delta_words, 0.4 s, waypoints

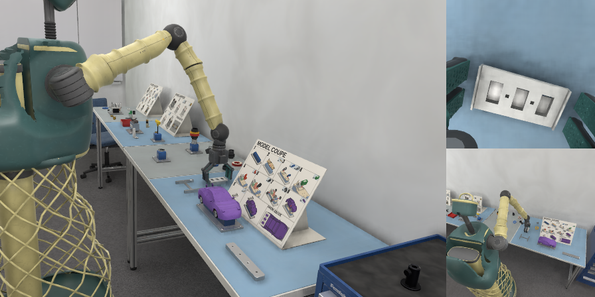R 6 604 1658, 0 100 1, 89 0 45, 110. Base. Camera 1472, 1 26 97, 100 -6 0

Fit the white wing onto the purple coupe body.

R right 0 close 30 B500500500
